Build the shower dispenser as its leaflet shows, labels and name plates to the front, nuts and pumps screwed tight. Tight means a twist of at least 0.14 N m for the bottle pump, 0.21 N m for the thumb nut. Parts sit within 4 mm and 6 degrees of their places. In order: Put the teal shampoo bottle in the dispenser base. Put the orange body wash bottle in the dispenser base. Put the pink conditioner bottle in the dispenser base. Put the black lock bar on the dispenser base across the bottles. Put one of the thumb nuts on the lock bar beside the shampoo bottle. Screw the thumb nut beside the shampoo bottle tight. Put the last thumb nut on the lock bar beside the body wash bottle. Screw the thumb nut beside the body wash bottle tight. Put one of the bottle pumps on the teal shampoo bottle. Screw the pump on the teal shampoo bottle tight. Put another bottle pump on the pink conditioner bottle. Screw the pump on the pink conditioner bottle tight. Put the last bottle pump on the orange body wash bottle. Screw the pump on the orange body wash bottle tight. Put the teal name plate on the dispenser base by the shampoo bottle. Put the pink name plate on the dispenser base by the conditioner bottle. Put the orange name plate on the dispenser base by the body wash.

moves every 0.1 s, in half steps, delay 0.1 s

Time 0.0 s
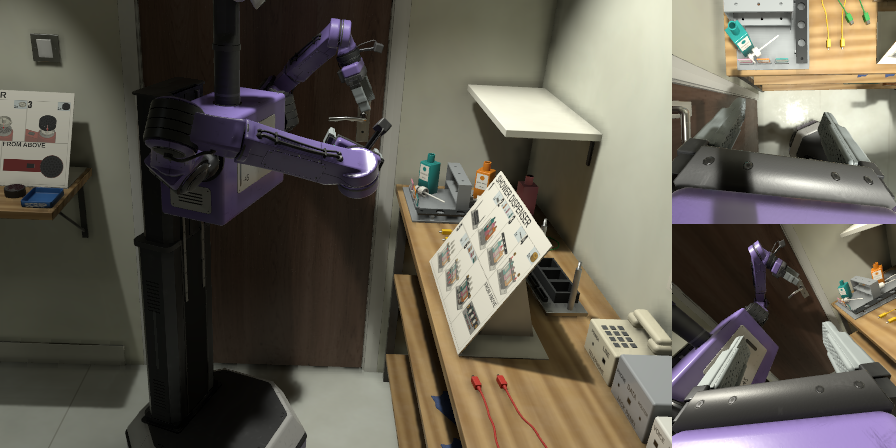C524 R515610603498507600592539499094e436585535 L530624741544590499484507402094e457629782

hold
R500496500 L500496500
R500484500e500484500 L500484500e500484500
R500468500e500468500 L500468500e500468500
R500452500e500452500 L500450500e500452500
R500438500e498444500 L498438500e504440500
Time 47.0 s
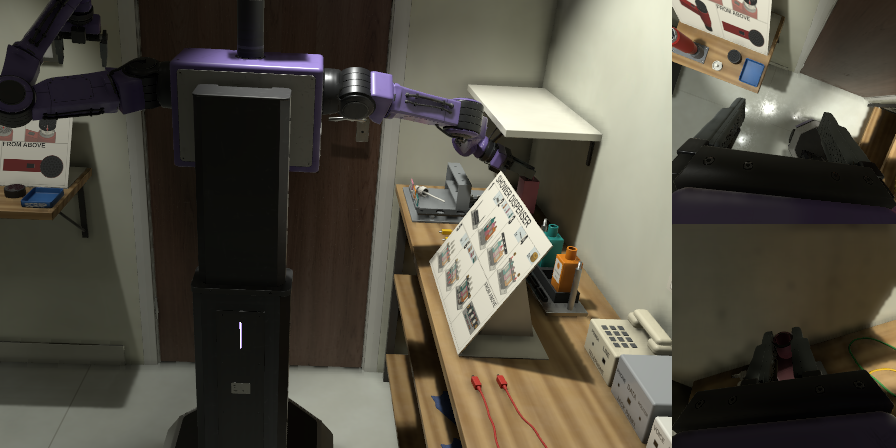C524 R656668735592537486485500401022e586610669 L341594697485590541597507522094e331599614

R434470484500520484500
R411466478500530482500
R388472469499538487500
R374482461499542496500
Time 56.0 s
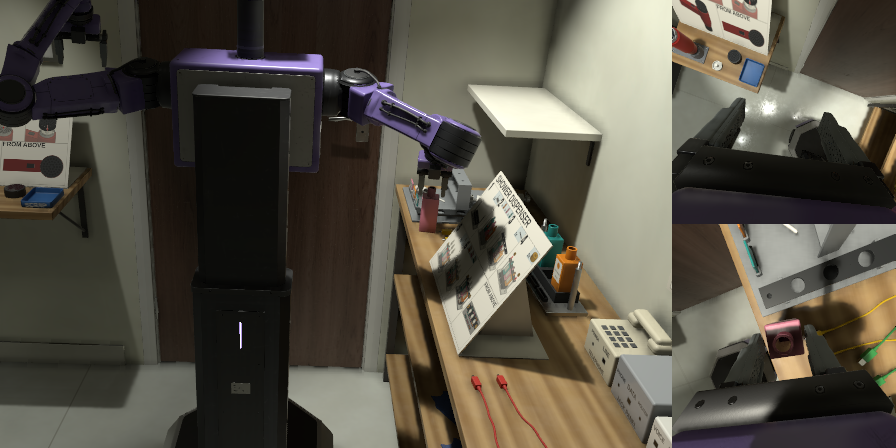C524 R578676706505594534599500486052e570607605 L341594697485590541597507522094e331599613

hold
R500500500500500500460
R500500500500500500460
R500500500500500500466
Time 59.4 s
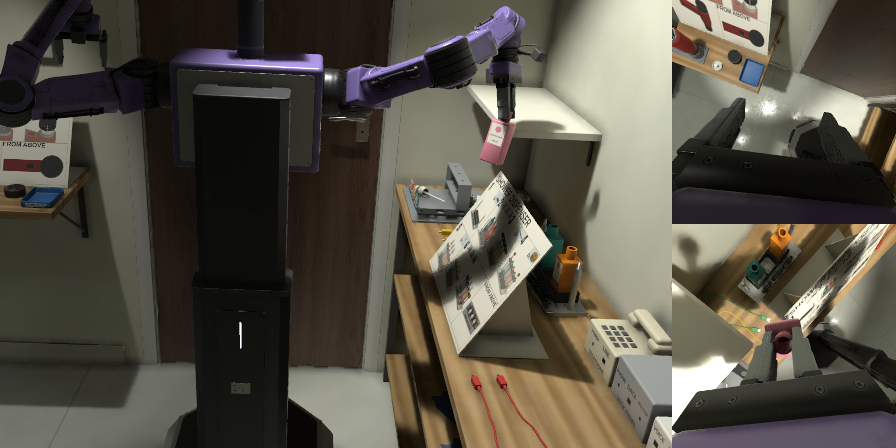C524 R610607660509595470444479419023e563562606 L341594697485590541597507522094e331599613

R609532422485578478500
R604552420487570478500
R591572421488560483500
R578588422491550486500e538552511
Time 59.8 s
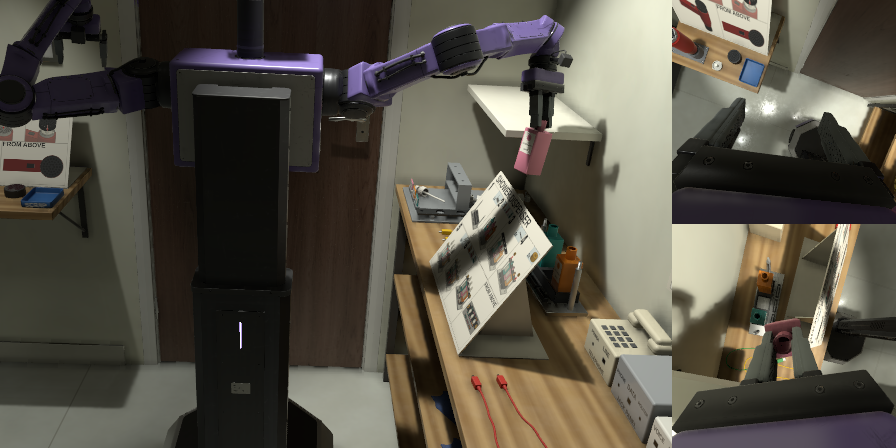C524 R630609646500591458409483462023e567559614 L341594697485590541597506522094e331599613

R561602424497540487500e531564493
R548612427503528488500
R539620433512518486500
R533626440516512483500
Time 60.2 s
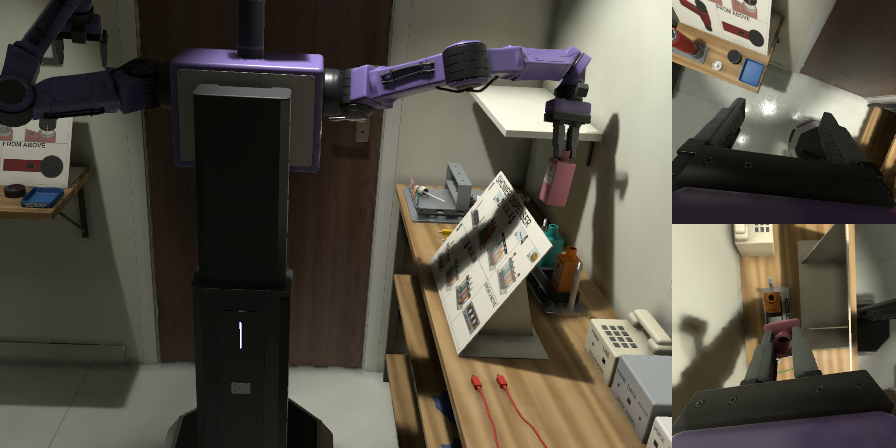C524 R642624634495590456401489488023e573568614 L341594697485590541597507522094e331599613

R525628457516506485500
R515628473513502489500e495574468
R507624487
R502616499
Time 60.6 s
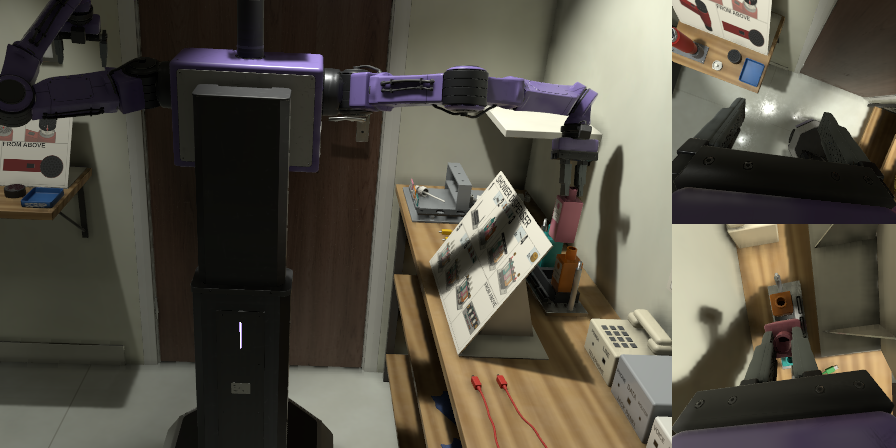C524 R647644625500593464400497494023e573580608 L341594697485590541597506522094e331599613

R501598502
R499576504
R498546501
R498522501
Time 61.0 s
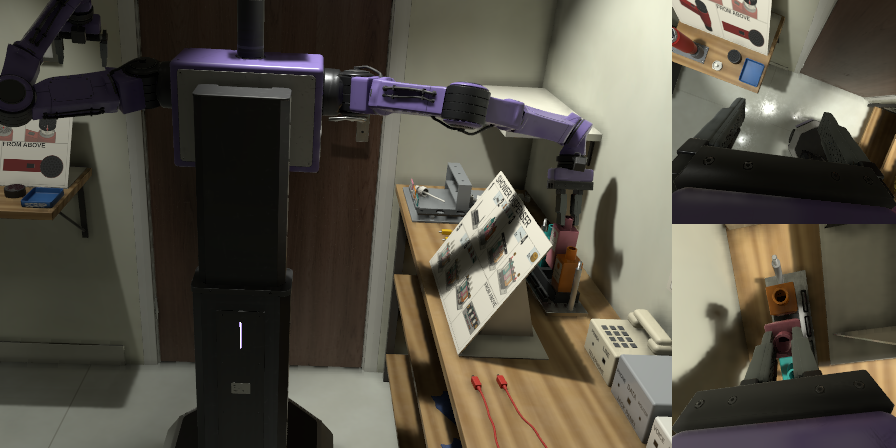C524 R647661625501594465400499493023e574587608 L341594697485590541597507522094e331599613

hold
hold
hold
R497502503500502498500
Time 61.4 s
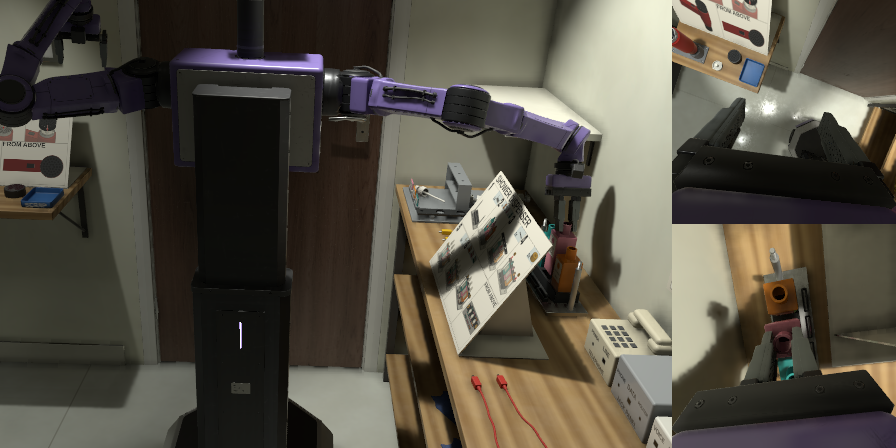C524 R647664625501594465400499493023e574588608 L341594697485590541597507522094e331599613

R495506503
R495510503
R498512501
R500518502e502516500
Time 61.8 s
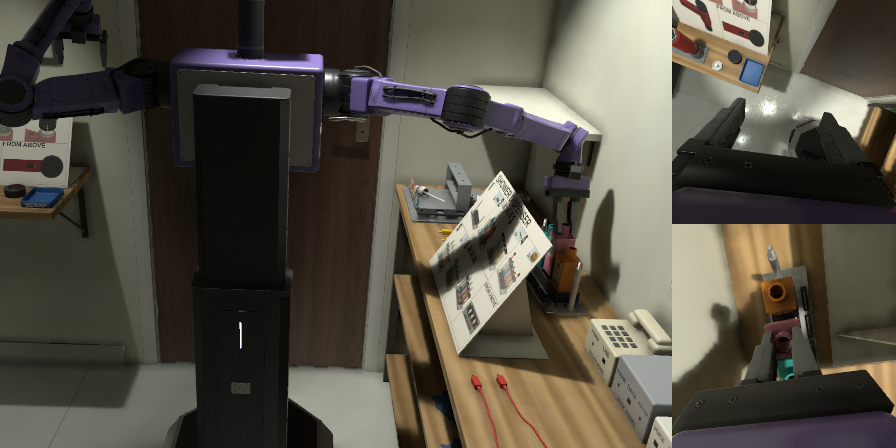C524 R646665625502594465400500494023e574588608 L341594697485590541597507522094e331599613

R500524500
R500532500
R500538502
R500532502
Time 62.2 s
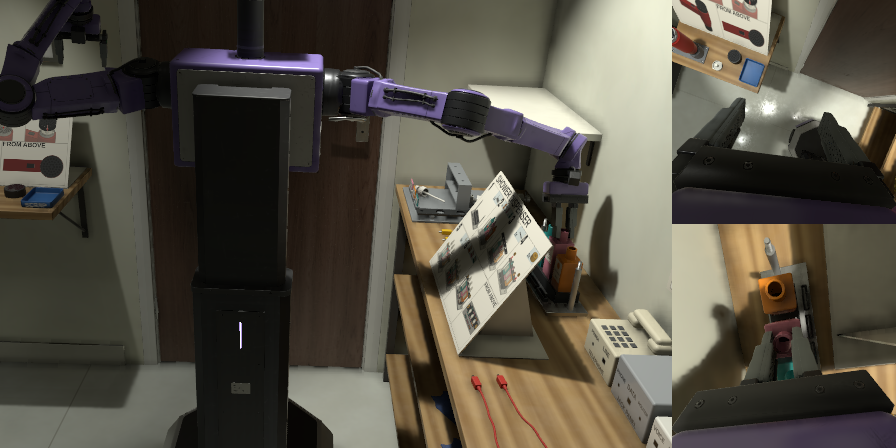C524 R646670625502594465400499494023e574591608 L341594697485590541597507522094e331599613

R500524502
R500512500
hold
hold
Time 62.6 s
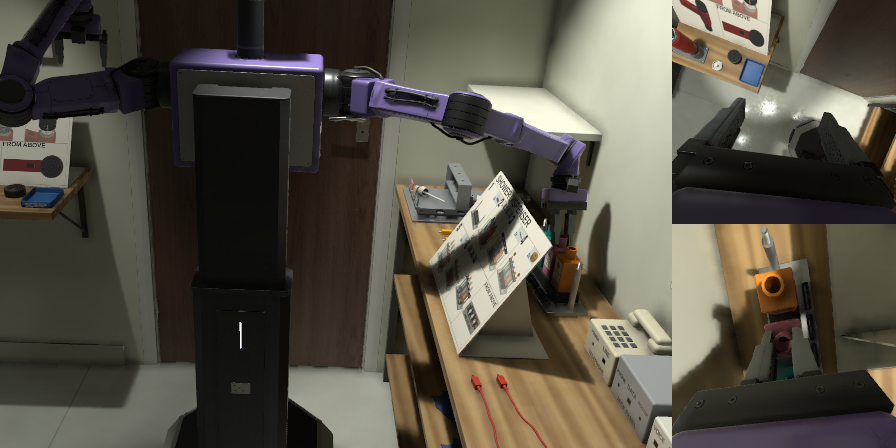C524 R646673625502594465400500494023e575592609 L341594697485590541597507522094e331599613

hold
hold
R500504500500500500517
hold
R500502500
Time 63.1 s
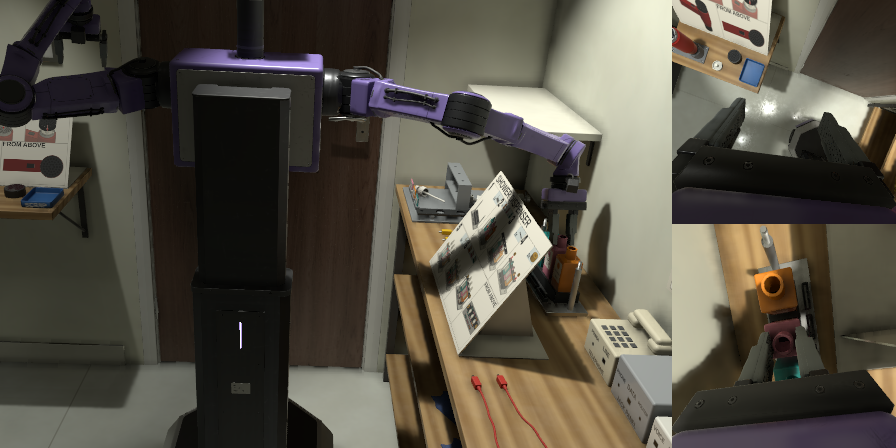C524 R646673625502594465400500494040e575592609 L341594697485590541597507522094e331599613

hold
R500492502
R501480506
R497460512
R495438519500498502500
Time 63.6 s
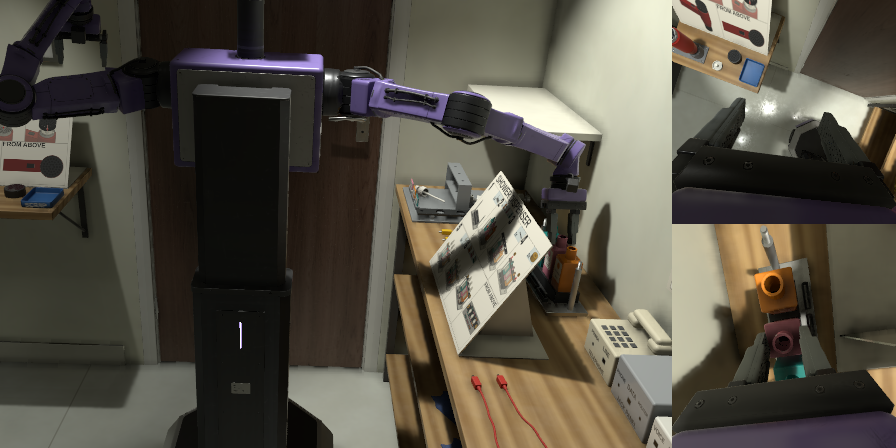C524 R646672626502594465400500494040e575592609 L341594697485590541597507522094e331599613

R487416530499494506520e493464496
R476398539498490510500e494460499
R468386548497488512500
R465380553495492511500
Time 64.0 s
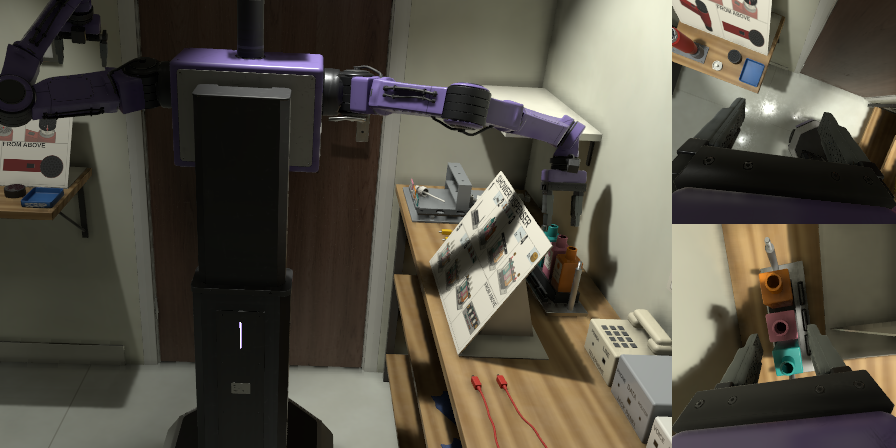C524 R645660630501594465400498491060e574586608 L341594697485590541597507522094e331599613

R462378557
R461378560495498503500
R460380562496496501500
R459382566496492499500e489436520
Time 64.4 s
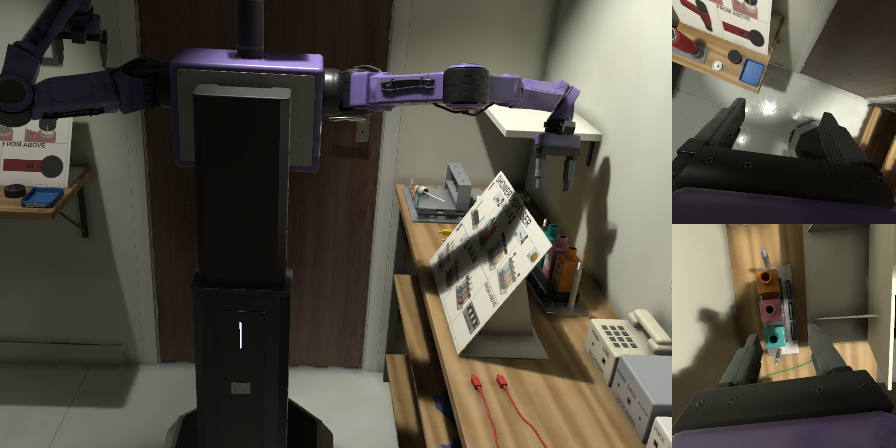C524 R639641639499593463401493487060e573576610 L341594697485590541597507522094e331599613

R454386569494482499500e487440520
R449392574494470501500e485444519
R444400579493458504500e485448519
R437410583492446506500
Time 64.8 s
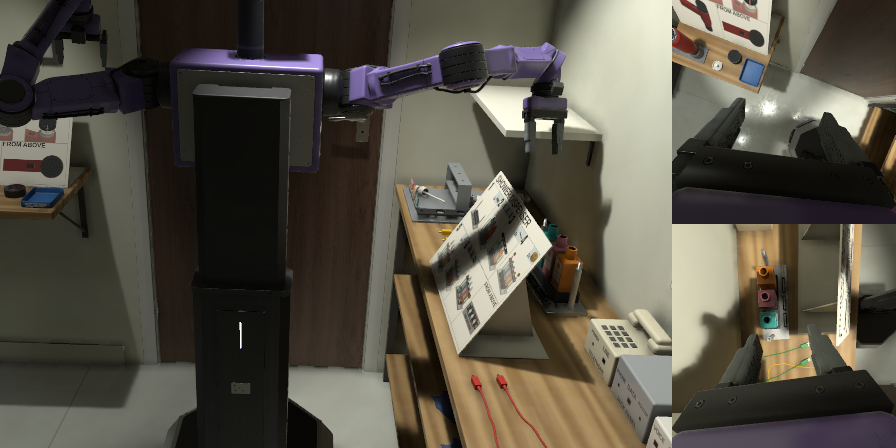C524 R632622650503592460402494479060e570566612 L341594697485590541597507522094e331599613

R427426587492436508500
R418444593493430511500
R409470595495430511500
R405498594496436509500
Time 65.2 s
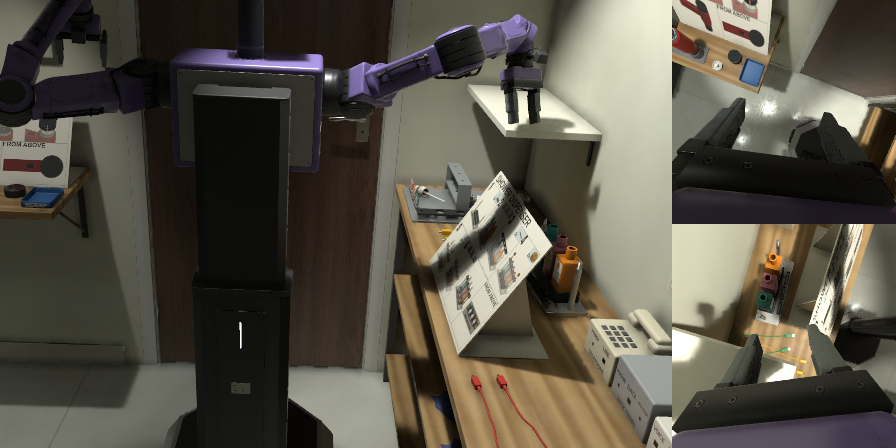C524 R620609664513590459415489448060e568559615 L341594697485590541597507522094e331599613

R404526592498444508500
R409550589501452506500
R418572583501462504500
R428592577502472500500e548546538
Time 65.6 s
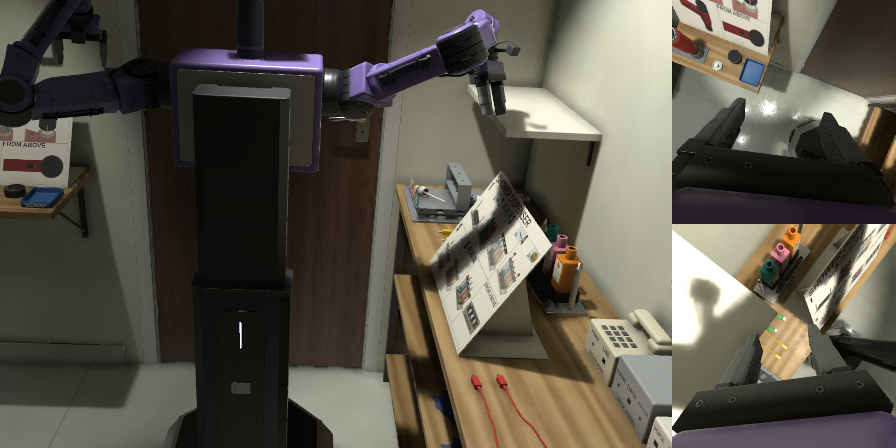C524 R605610679523590464437485424060e571560618 L341594697485590541597507522094e331599613

R441606572502480499500
R457616566504486499500
R470622563504490501500
R480628559505492503500
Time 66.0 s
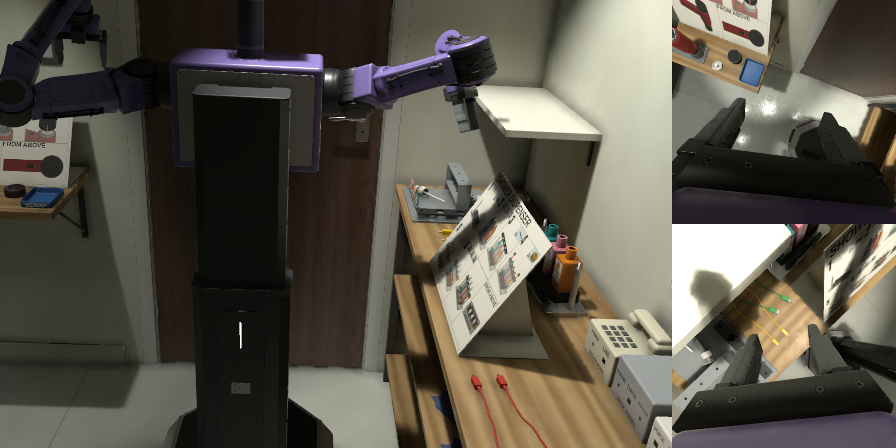C524 R596624690527590467447485416060e579567625 L341594697485590541597507522094e331599613

R486630558507492506500
R492632560508488510500
R493630562513482515500
R496630567515474522500
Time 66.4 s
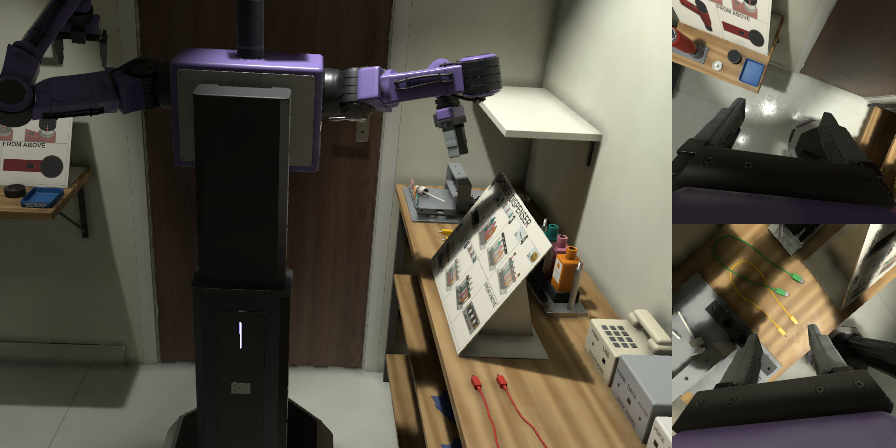C524 R592645699527592470452486414060e585577635 L341594697485590541597507522094e331599613

R497628571520466529500
R501626574523458534500
R503620575525452535500
R505610573525450531500
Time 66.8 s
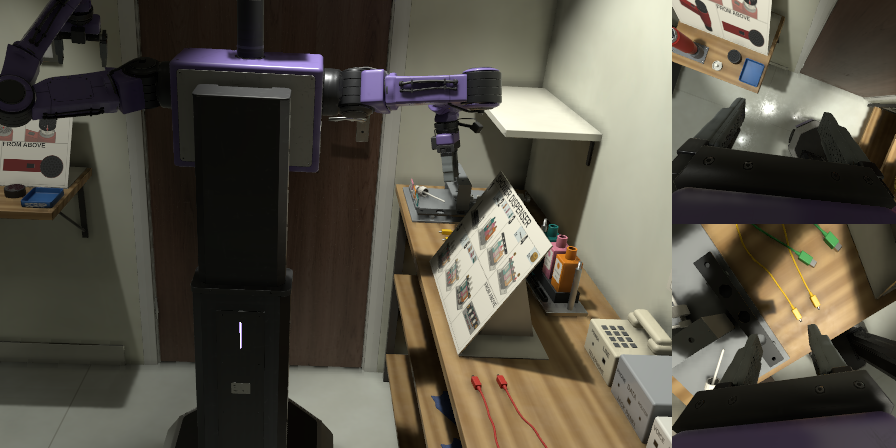C524 R591669712515597482469488406060e588586643 L341594697485590541597507522094e331599613

R507594563523454524500
R508574551519462517500
R508550535514474512500
hold
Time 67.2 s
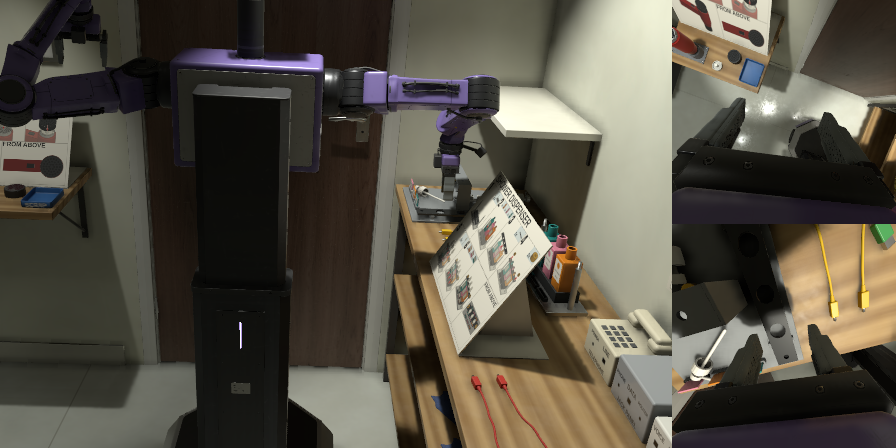C524 R592685722502600496496496400060e589592650 L341594697485590541597507522094e331599613

R504510507506494501500
hold
hold
hold
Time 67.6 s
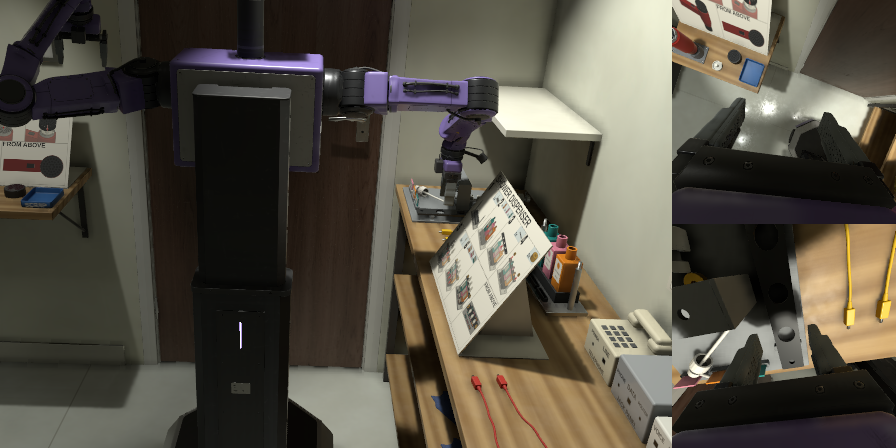C524 R592689725500600500502500400060e589593651 L341594697485590541597507522094e331599613

R502516499
R502532499500498502500
R502542499
R500542500
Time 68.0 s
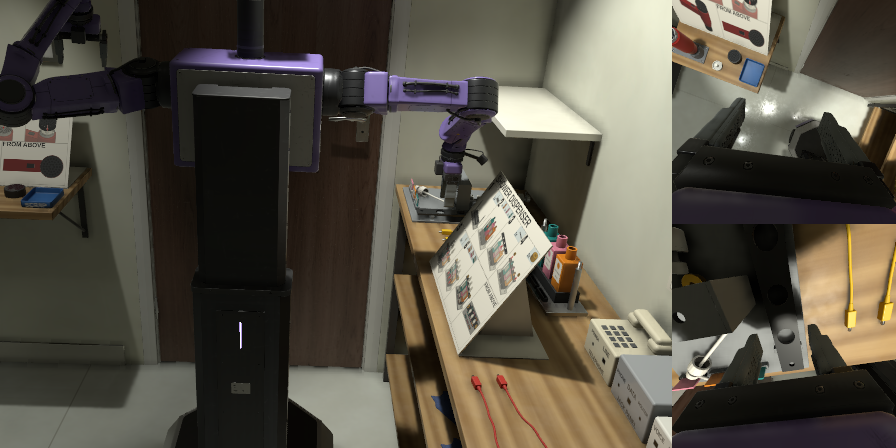C524 R593691725500600500502500400060e589593652 L341594697485590541597507522094e331599613

R500536498
R500526500
R500520500
R500516500
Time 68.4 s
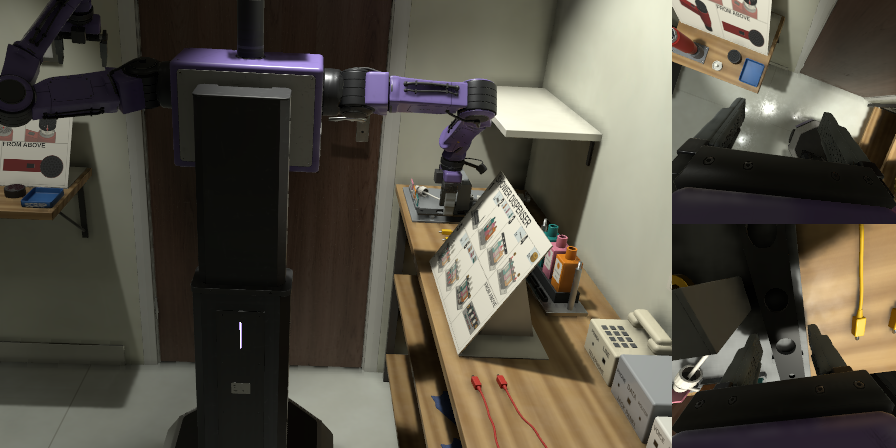C524 R593697724499600500503500400060e589595655 L341594697485590541597507522094e331599613

R500512500
hold
hold
hold
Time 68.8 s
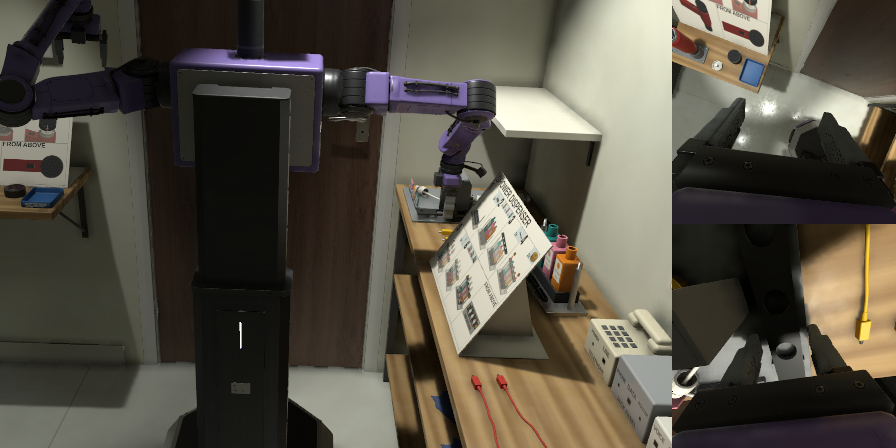C524 R593699724499600500503500400060e589596656 L341594697485590541597507522094e331599613

R498500500500500500460
R500500500500500500460
R500500500500500500460
R500500500500500500490
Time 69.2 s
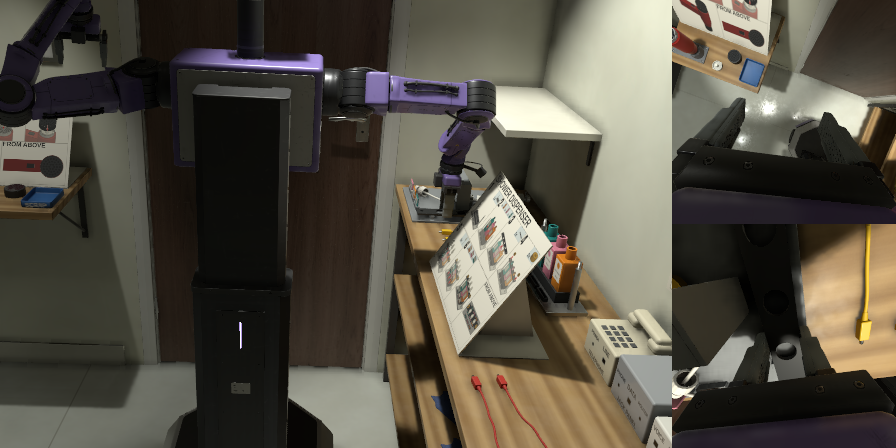C524 R593699724499600500503500400039e589596656 L341594697485590541597507522094e331599613

R500498500500500500490
R500492500500500500490
R500482500
R500472500
R500466500
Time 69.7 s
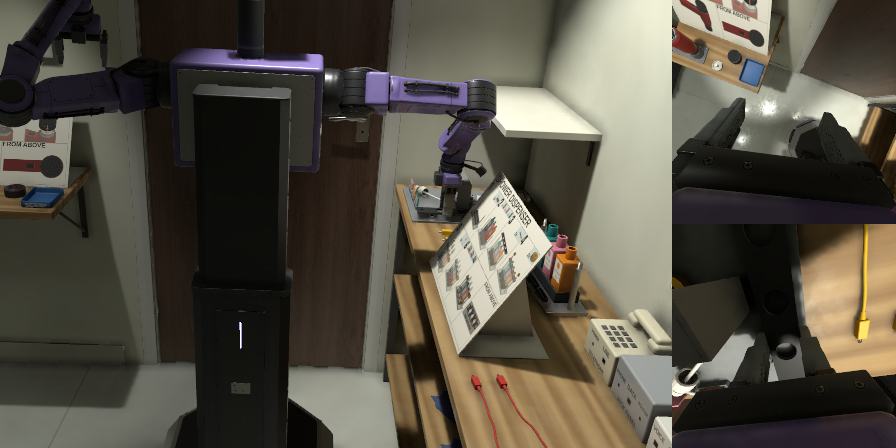C524 R593698724499600500503500400039e589596655 L341594697485590541597507522094e331599613

R500472500
hold
hold
hold
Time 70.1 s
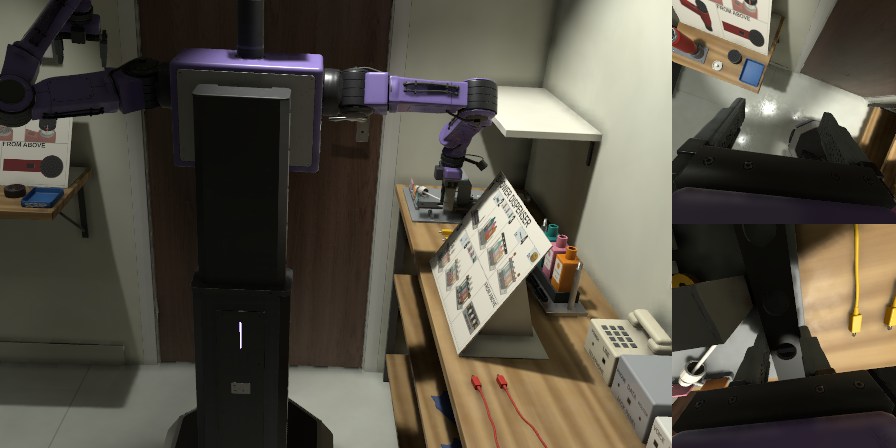C524 R593694724499600500503500400039e589594653 L341594697485590541597507522094e331599613

hold
R498480491499512498500
R496456485499524498500
R492424473499544496500e496464456
R490402467499560496500e493454443 Le499502506
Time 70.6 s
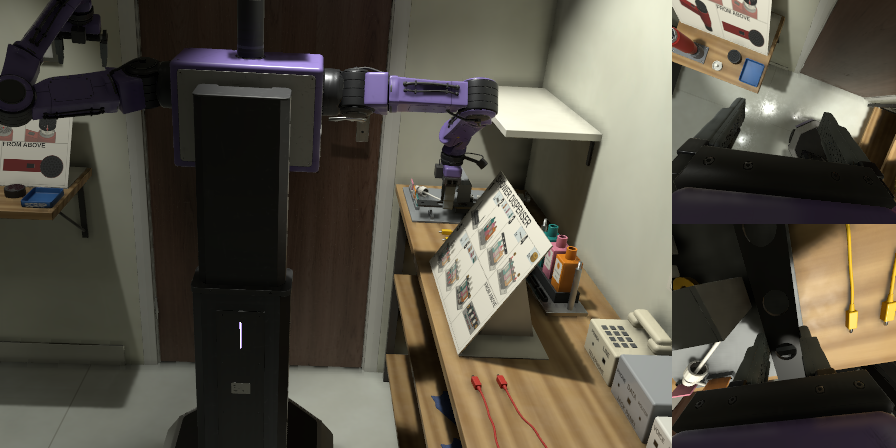C524 R592691724500600500498500400039e589593651 L341594697485590541597507522094e331599613

R489384458499576494500
R490372454499586494500
R493366453499592494500
R495366452501592496500
